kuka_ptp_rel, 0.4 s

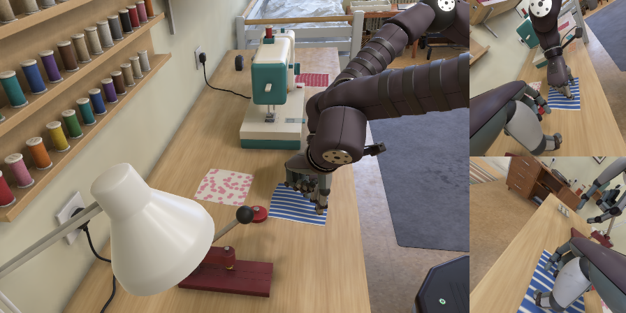R joints -3 60 23 78 -8 35 -63, 651 56 15, 0 0 -100, 13 99 0, 24, tips 15 13 140, 15 69 140, 6 35 80, -9 32 70, -22 32 63. L joints 22 39 31 84 -9 45 -60, 669 203 136, 0 0 -100, -46 89 0, 24, tips 15 -13 140, 15 -70 140, 7 -35 80, -9 -32 70, -22 -32 63. Torso joints 462. Camera 677 841 674, 20 -81 -55, -98 -19 -8

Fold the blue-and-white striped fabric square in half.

R: PTP_REL {A1 -0.37, A2 -2.48, A3 -0.51, A4 5.15, A5 0.85, A6 -2.98, A7 0.51}
R: GRIP(22.9)
L: PTP_REL {A1 -2.16, A2 4.65, A3 1.79, A4 -4.35, A5 -1.84, A6 3.71, A7 -3.35}
L: GRIP(24.5)
